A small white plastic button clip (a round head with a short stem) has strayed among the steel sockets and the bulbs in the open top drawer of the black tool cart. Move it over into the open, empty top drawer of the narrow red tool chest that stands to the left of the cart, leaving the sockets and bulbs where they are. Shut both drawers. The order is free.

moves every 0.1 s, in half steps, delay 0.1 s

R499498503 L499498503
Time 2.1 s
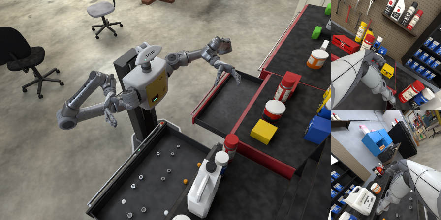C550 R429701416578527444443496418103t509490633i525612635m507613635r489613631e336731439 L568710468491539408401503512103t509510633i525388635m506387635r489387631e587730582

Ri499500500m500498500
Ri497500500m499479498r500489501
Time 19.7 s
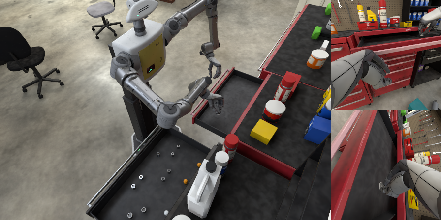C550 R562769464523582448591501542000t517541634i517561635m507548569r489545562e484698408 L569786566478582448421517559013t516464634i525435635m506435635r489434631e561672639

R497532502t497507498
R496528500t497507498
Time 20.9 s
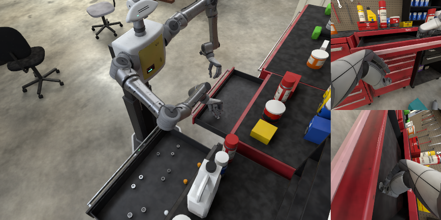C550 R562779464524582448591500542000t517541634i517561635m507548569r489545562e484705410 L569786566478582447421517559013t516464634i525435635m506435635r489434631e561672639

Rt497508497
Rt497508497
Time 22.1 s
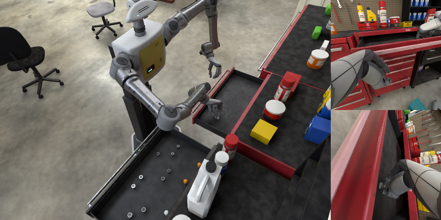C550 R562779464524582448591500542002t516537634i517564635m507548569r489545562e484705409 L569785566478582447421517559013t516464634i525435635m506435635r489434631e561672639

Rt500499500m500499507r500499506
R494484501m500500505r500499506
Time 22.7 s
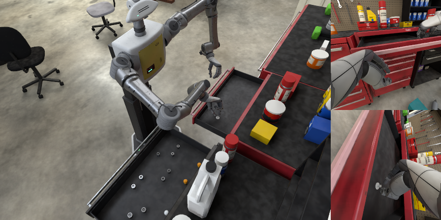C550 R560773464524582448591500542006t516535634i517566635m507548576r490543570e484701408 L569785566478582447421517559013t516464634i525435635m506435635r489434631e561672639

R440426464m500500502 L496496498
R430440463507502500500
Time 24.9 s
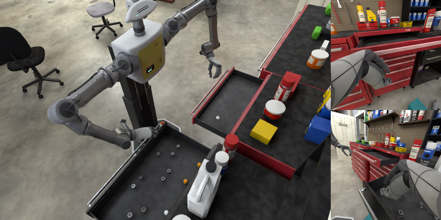C550 R455769433530581550595470490005t516535634i517566635m507547580r490543571e373665397 L569785566478582448422517559013t516464634i525435635m506435635r489434631e561672639

R389516519
R392518527 L498500501
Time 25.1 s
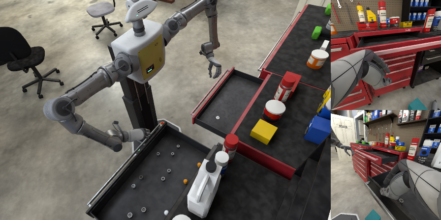C550 R443771434530580551595471489005t516535634i517566635m507547580r490543571e369663399 L569785566478582448422517559013t516464634i525435635m506435635r489434631e561672639

R397524531
R412546529
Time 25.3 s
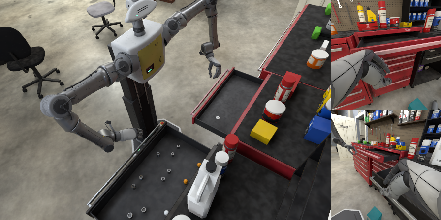C550 R432773436530580551595471489005t516535634i517566635m507547580r490543571e367662402 L569785566479582448421517559013t516464634i525435635m506435635r489434631e561672639

R431572521
R456592513e531596467
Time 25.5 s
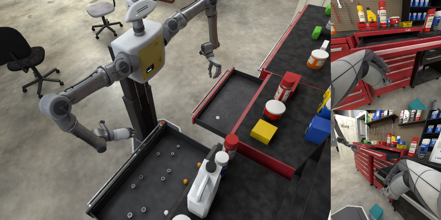C550 R422777440530580551595471489005t516535634i517566635m507547580r490543571e366664401 L569785566479582447421517559013t516464634i525435635m506435635r489434631e561672639

R481602507
R498592501
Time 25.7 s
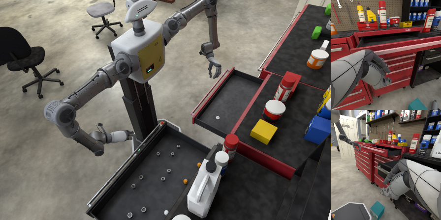C550 R417787441530580552595471489005t516535634i517566635m507547580r490543571e369674398 L569785566479582448421517559013t516464634i525435635m506435635r489434631e561672639

R507572496
R518542487
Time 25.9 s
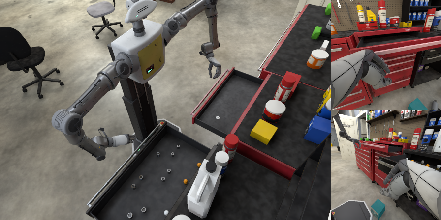C550 R417797441530580552595471489005t516535634i517566635m507547580r490543571e373685395 L569785565479582448422517560013t516464634i525435635m506435635r489434631e561672639

R526518481
R535504476
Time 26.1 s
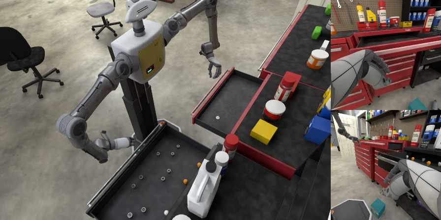C550 R419803440530580552595471490005t516535634i517566635m507547580r490543571e375691394 L569785565479582448422517559013t516464634i525435635m506435635r489434631e561672639

R535500473
R539500469 L509498492
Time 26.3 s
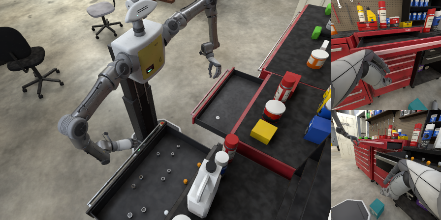C550 R422804437530580552595471490005t516535634i517566635m507547580r490543571e376691394 L569785566479582448421517559013t516464634i525435635m506435635r489434631e561672639

R546500464 L522498482
R560500453e533496485 L530500477
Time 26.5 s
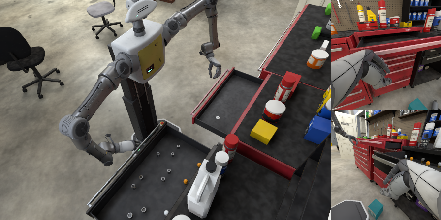C550 R426804434530580552595471490005t516535634i517566635m507547580r490543571e378691393 L570785565479582447421517559013t516464634i525435635m506435635r489434631e562672639

R573498443e541496482 L535500473
R582498438e545500482 L538500470502500499500
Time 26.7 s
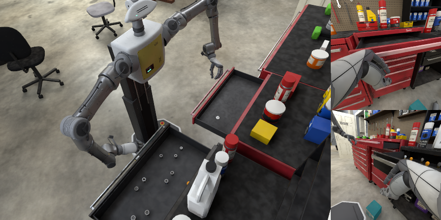C550 R432804430530580551595471489005t516535634i517566635m507547580r490543571e380691392 L573785563478582447422517560013t516464634i525435635m506435635r489434631e563672637

R582498438e548504482 L541498468
R582500438e551504483 L550498460e524506471
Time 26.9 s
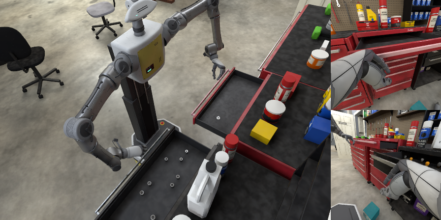C550 R441804423530580551595471489005t516535634i517566635m507547580r490543571e385691390 L577786560479583448421517559012t516464634i525435635m506437634r489434631e564673636

R582500438r499500500e553506484 L562496452m500496501e531504462
R582500438e556506484 L573496443
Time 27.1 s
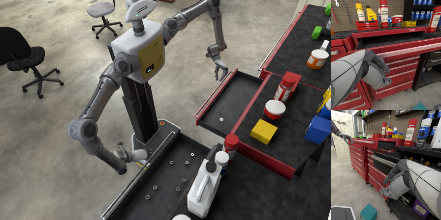C550 R449804417531580551595471489005t516535634i517566635m507547580r490543571e390691388 L582786556479583448421517559012t516464634i525435635m506438634r489434631e567674633

R583500437e557508486 L580496439m500494502
R583500437e558508488 L580496439
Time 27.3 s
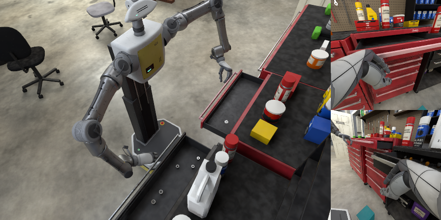C550 R458804410531580551595471489005t516535634i517566635m507547580r489543571e395692386 L589786550478582448421517559012t516465634i525435635m506437634r489434631e570675628

R582498438e565510488 L580496439m501494502
R582498438r501501501e569512490 L580496439
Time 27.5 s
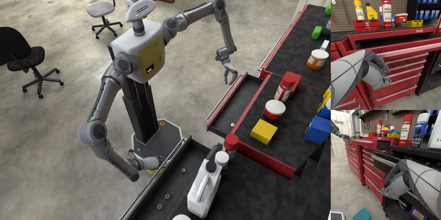C550 R467804403531580551595471489005t516535634i517566635m507547580r489543571e401693385 L598786544478582448422517560013t516465634i525435635m506436635r489434631e574676623

R582500438e571514494 L579496442
R575500442 L572494446
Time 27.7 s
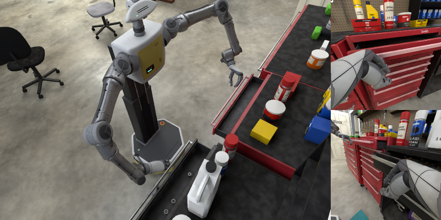C550 R475804397531580551595471489005t516535634i517566635m507547580r489543571e408694384 L606786537478582448421517560013t516465634i525435635m507435636r489434631e578677616

R566500450 L562494452
R550498462 L546494464m500496500
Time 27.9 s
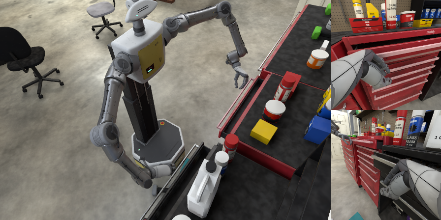C550 R484804391530580551595471489005t516535634i517566635m507547580r489544572e414696384 L614786532478582448422517560013t516465634i525435635m507434636r489434631e581678609

R534498475r500500499 L532494476
R522498482e545506500 L523494481
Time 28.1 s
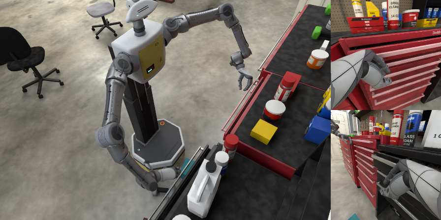C550 R489804386530580551595471489005t516535634i517566635m507547580r490544572e419698384 L619786527478582448421517560014t516465634i525435635m507433636r489434631e583678604

R521498485r500499499 L522494482
R524498483 L524494483
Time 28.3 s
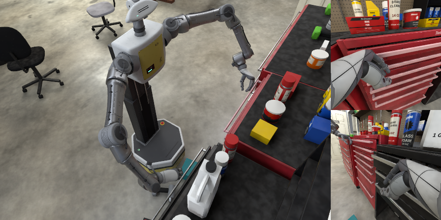C550 R492804384530580551595471489005t516535634i517566635m507547580r489544572e423698384 L622786525478583448422517560014t516465634i525435635m507434635r489434631e584678602

R524498483 L523496484
R516498488 L517496485m500496501
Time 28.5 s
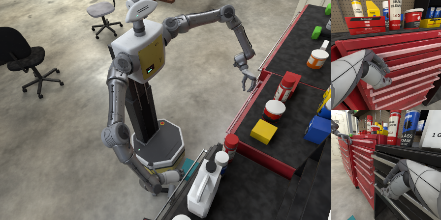C550 R494804382531580551595471489005t516535634i517566635m507547580r490543571e426699384 L624786524478583448421517560013t516465634i525435635m507435635r489434631e585679599

R509500495
L511496491m500488503
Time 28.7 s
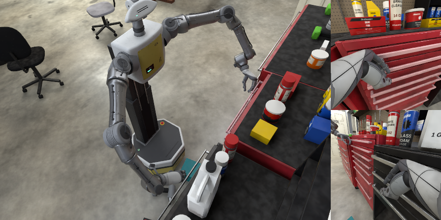C550 R496803381531580551595471489005t516535634i517566635m507547580r490543571e428699384 L625785523480583448421518559010t516465634i525435635m507441633r489434631e585679599

L509498492501502502500m500486504
L510496489m500484504
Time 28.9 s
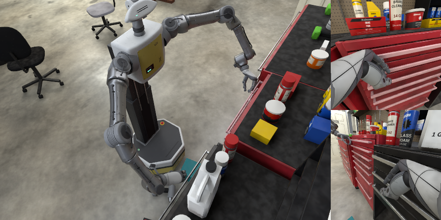C550 R497804381530580552595471490005t516535634i517566635m507547580r490543571e428699384 L625785523480583447421519559009t516465634i525435635m506443633r489434631e585680599

L510496489m499482504
L509496492m499481504
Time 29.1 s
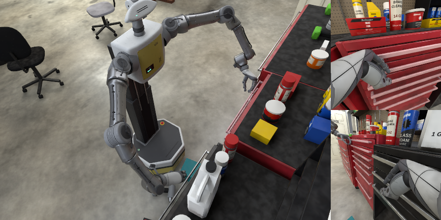C550 R496804381530580552595471489005t516535634i517566635m507547580r490543571e428700384 L625786523481583447421519558010t516465635i525435635m506442634r489434631e585680600

Lm499480504
R504502500 Lm499479504
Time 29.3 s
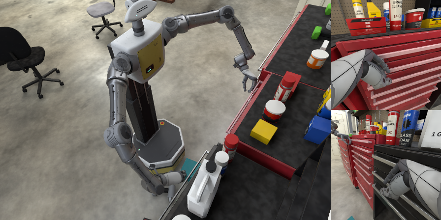C550 R496804381530580552595471490005t516535634i517566635m507547580r490543571e428700384 L625786523481583447421519558010t516465635i525435635m506441634r489434631e585680600

R504502500 L511496491m500478503
Lm500477503
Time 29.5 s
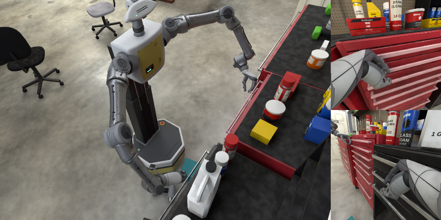C550 R496804381530580552595471490005t516535634i517566635m507547580r490543571e428700384 L625786523481583447421520558011t516465635i525435635m506440634r489434631e585680600

Lm500477503
Lm500477503
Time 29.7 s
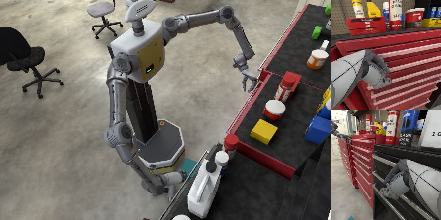C550 R497804381530580552595471490005t516535634i517566635m507547580r490543571e429700384 L625786523482583447421520558011t516465635i525435635m506439634r489434631e584681600

R499502503t500499500i500502500 L509494492t500501500i500499501m499476503r500498500
R478500518t499495500i499505500 L490492506t499505500i500495501m499471502r500495500
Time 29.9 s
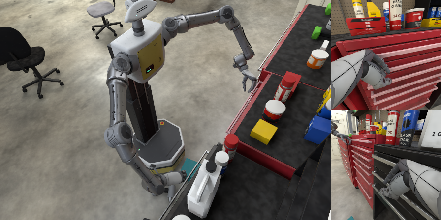C550 R497804381530580552595471490005t516535634i517566635m507547580r490543571e429700384 L625786523482583447421520558012t516465634i525435635m506437634r489434631e584681600

R454496536t499492500i500508500 L466488525t499508500i500492500m499468500r500492500
R433486548t498490500i499510500 L441480546t498510500i500490500m499473498r500490500
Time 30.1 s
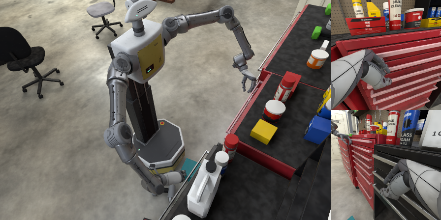C550 R495804382530580552595471490007t516534635i517568635m507547580r490543571e427699384 L624786524481583447421519558019t516466635i525433636m506428636r489432631e584680602

R422476557t498489499i500511500 L424472559t498511500i500489500m500480497r500489500e474466561
R421466558t498489499i500512500 L418466562t498511500i500489500m501500500r500489500e469464564
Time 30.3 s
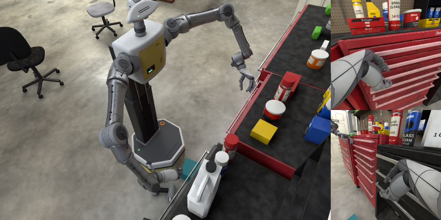C550 R489804387530580551595472489016t515528635i516574635m507547580r490543571e420696383 L619785527480583448421518559038t515472635i525427636m505407635r489426631e582678608

R428460554t498489500i500511500 L424460556t498511500i500489500m501508501r500489500e467464558
R443462545t498489500i500511500 L438466545t498511499i500489499m501507501r500489500
